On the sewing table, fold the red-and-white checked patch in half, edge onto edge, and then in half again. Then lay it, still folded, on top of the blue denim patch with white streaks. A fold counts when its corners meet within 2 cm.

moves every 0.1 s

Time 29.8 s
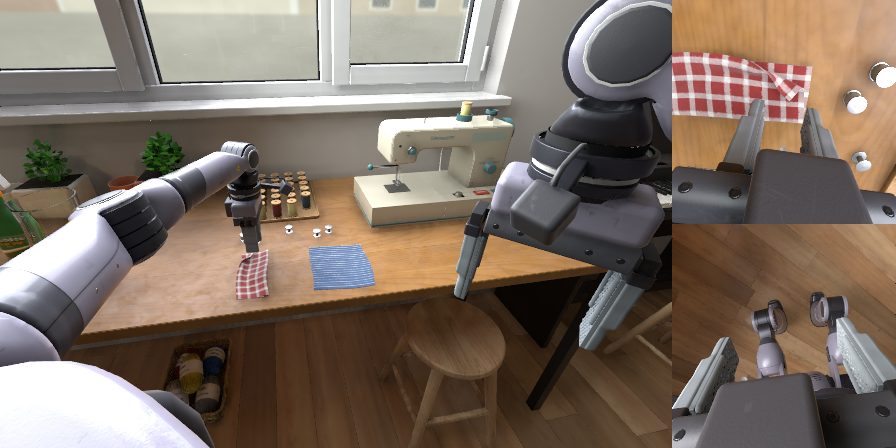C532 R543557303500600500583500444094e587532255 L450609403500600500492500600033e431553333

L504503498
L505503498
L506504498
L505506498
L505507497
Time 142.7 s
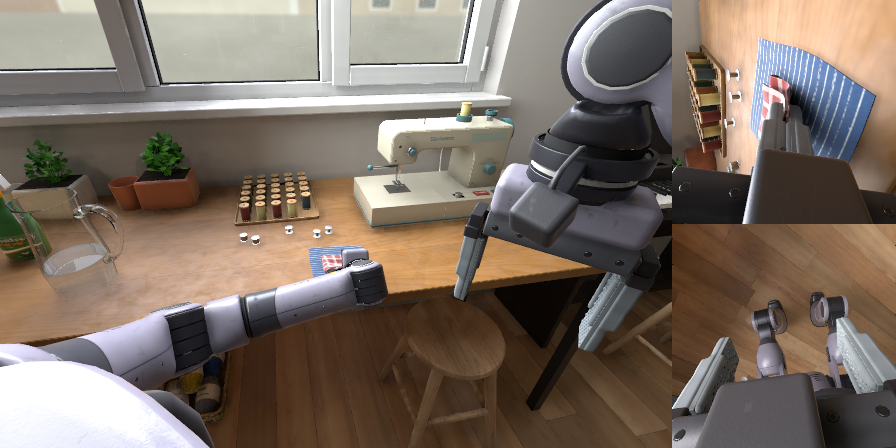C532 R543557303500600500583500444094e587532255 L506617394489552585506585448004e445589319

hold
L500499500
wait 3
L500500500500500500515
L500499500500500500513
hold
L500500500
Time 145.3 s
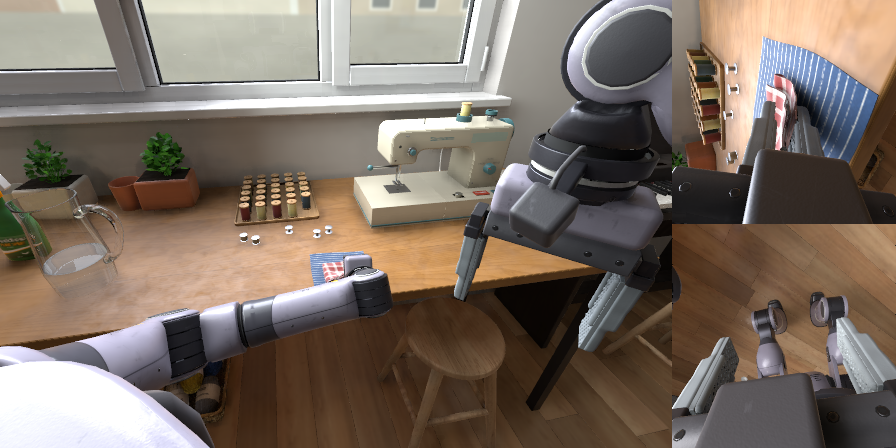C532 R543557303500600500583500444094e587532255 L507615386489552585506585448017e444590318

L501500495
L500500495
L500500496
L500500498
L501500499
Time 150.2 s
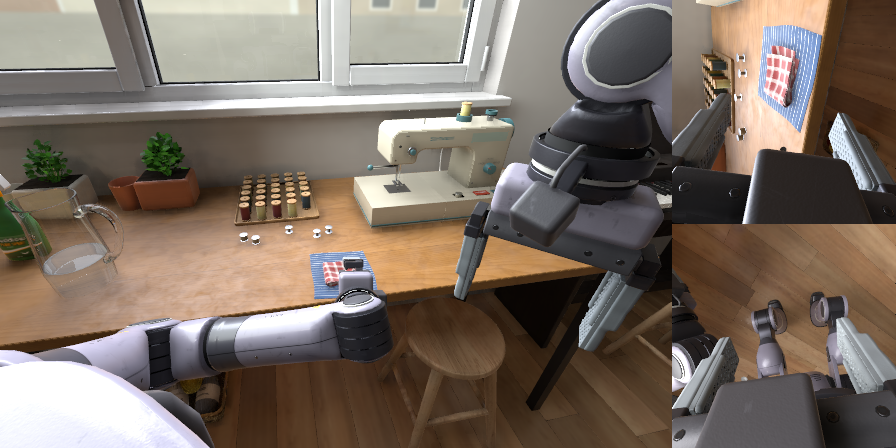C532 R543557303500600500583500444094e587532255 L505601359497553585502585447094e438592316

L483479496491497500500
L480478497490497500500
L480478498490497499500e487472519
L480481499491497499500e478446531
L478484500491496500500e476445527
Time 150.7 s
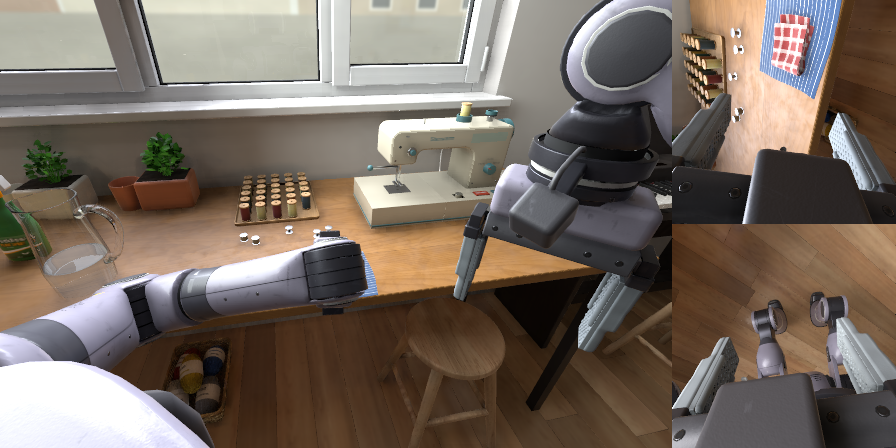C532 R543557303500600500583500444094e587532255 L495590357494566575505575434094e432580324

L477486499491496500500e479459515
L477486498490496499500e479470507
L477486498489497499500e479475503
L477487499489497498500e478476500
L479490500490497498500e479478498
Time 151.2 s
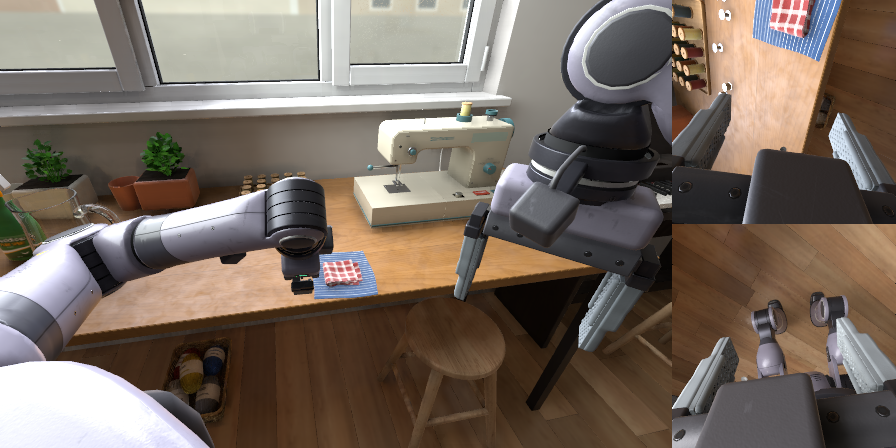C532 R543557303500600500583500444094e587532255 L484584356491578562510563423094e420563328

L481491501490497499500e480479497
L483494501491498499500e483482496
L486496501493498499500e485486496
L489497500495499499500e490491497
L493498500497499500500e493495498
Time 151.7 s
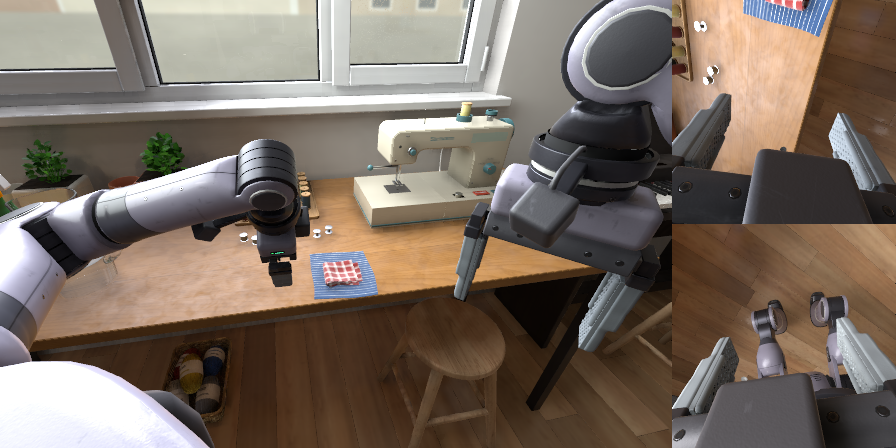C532 R543557303500600500583500444094e587532255 L476580357491586550515551415094e412554326

L496499501498499500500
hold
hold
hold
hold
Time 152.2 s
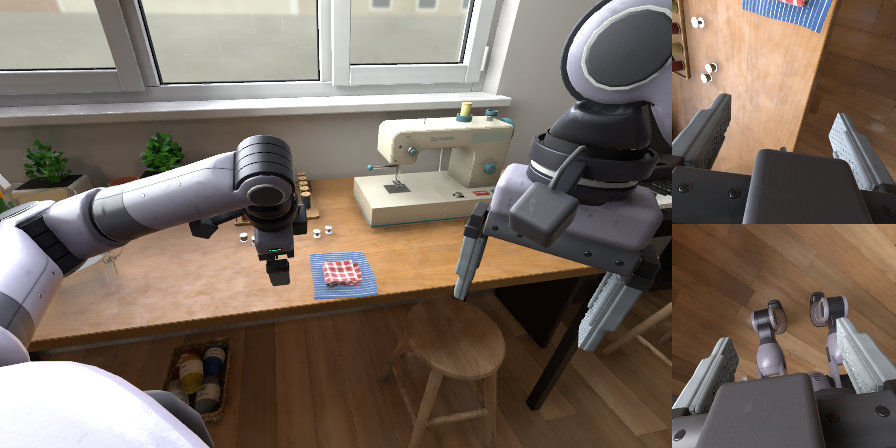C532 R543557303500600500583500444094e587532255 L475580357491587549516549415094e411554326

hold
hold
hold
hold
hold
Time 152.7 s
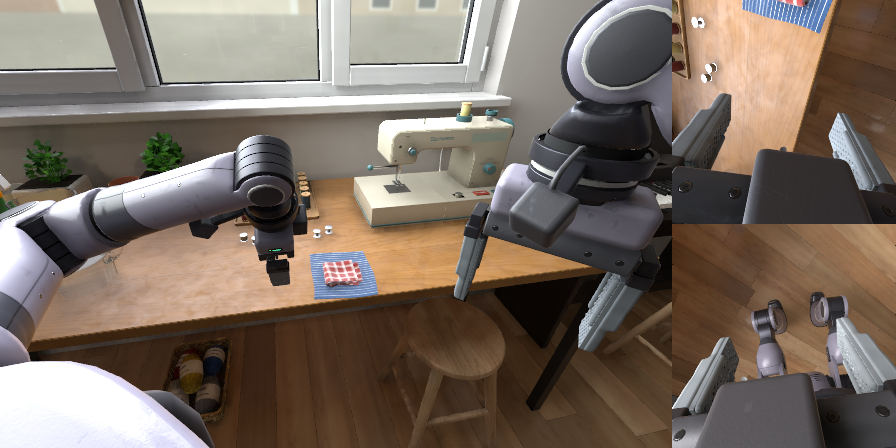C532 R543557303500600500583500444094e587532255 L475580357491587549516550415094e411554326

done
